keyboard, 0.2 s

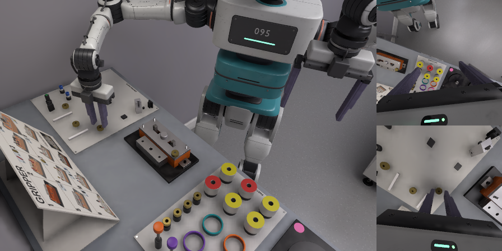R -266 716 709, 0 100 0, 96 0 -28, 32. L 349 439 526, 0 100 0, 96 0 -29, 128. Base. Camera 1613, 5 71 71, 100 -8 0

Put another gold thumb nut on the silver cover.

R> a1 f1 w1 q1
